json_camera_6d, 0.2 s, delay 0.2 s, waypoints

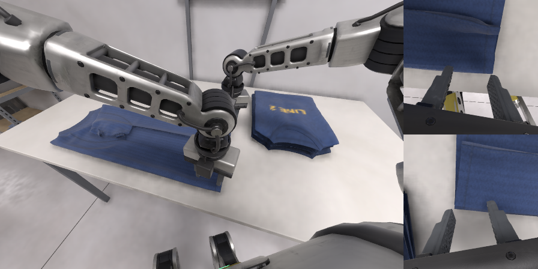R 97 -53 526, 0 70 72, -100 3 -3, 45. L 20 112 363, 0 70 72, 91 29 -28, 48. Base. Head -14 46. Camera 403, 0 -70 -72
{"right": {"position": [0.097, -0.053, 0.526], "rotation": [0.044, 0.714, -0.698, -0.999, 0.032, -0.031], "gripper": 0.045}, "left": {"position": [0.020, 0.112, 0.363], "rotation": [0.404, -0.655, 0.639, 0.915, 0.291, -0.279], "gripper": 0.048}, "base": [0.000, 0.000, 0.000], "head": [-0.248, 0.800]}

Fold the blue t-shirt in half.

{"right": {"position": [0.097, -0.040, 0.539], "rotation": [-0.170, 0.705, -0.689, -0.985, -0.122, 0.118], "gripper": 0.045}, "left": {"position": [0.028, 0.123, 0.377], "rotation": [0.319, -0.678, 0.662, 0.948, 0.232, -0.220], "gripper": 0.045}, "base": [0.000, 0.000, -0.001], "head": [-0.248, 0.797]}
